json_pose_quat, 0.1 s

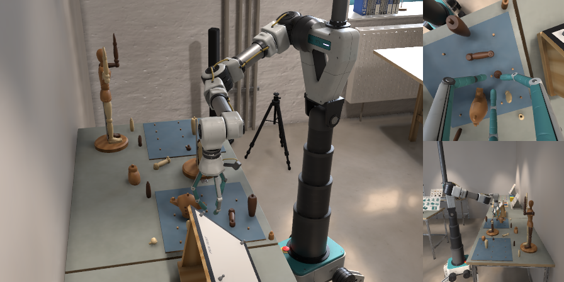R 591 127 79, -1 0 -100, 94 35 -1, 38, tips 0 -26 199, 22 13 199, -22 12 199. Base. Camera 1297 1287 1050, -46 -76 -47, -85 52 0
{"arm": {"position": [0.591, 0.127, 0.079], "rotation": [0.005, -0.571, -0.821, 0.004], "gripper": 0.038, "thumb": [0.000, -0.026, 0.199], "index": [0.022, 0.013, 0.199], "middle": [-0.022, 0.012, 0.199]}, "base": [0.000, 0.000, 0.000]}

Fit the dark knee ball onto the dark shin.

{"arm": {"position": [0.599, 0.139, 0.053], "rotation": [-0.003, -0.574, -0.819, 0.001]}}
